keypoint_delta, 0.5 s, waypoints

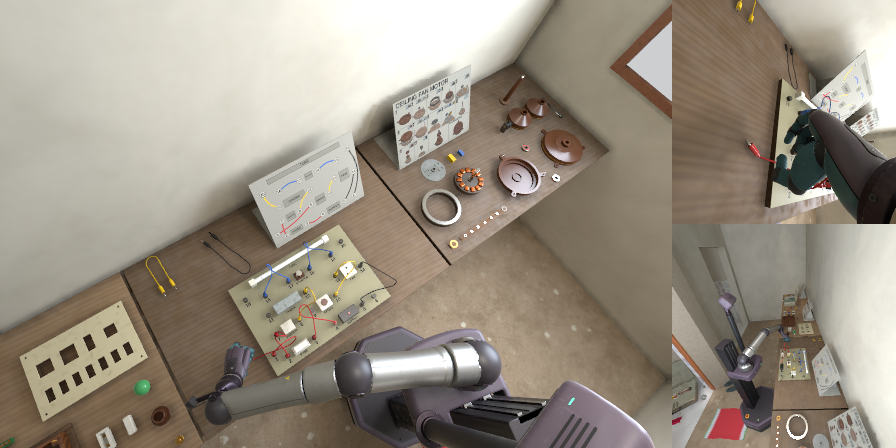R -172 1234 64, 29 95 7, -23 0 97, 9, tips 18 30 106, 18 64 107, 7 44 74, -10 40 66, -21 39 60. Base. Camera 1323, 8 91 40, 100 -9 0

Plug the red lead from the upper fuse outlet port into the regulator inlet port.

R546561518410510478427510489t500500500i500500500m500500500r500500500l500500500
